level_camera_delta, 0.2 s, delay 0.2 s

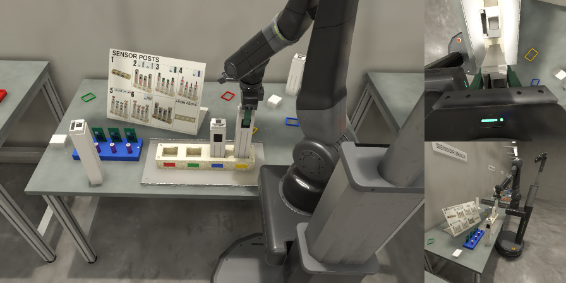R 126 679 779, 0 100 0, 1 0 100, 45. Base. Camera 926, 1 72 70, 100 -2 0

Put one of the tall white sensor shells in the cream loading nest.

R500500500500500500513 B500500500
